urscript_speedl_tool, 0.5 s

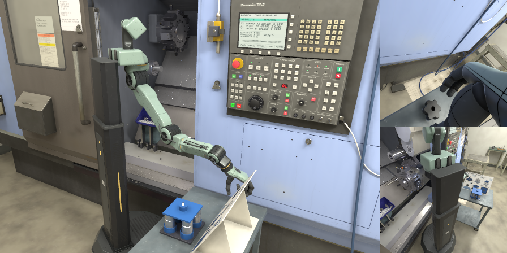R 265 831 1295, 0 100 0, 100 0 -1, 72, tips 19 11 149, 31 101 150, 8 102 150, -13 48 80. Base. Camera 1688, 1 34 94, 100 -2 0

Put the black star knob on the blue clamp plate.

speedl(in_tool([-0.002, 0.021, 0.094, 0.01, 0.00, 0.00]), a=5)
rq_move(96)
set_thumb([0.000, 0.000, 0.000])
set_index([0.000, 0.000, 0.000])
set_middle([0.000, 0.000, 0.000])
set_ring([0.000, 0.000, 0.000])
set_base([0.000, 0.000, 0.000])
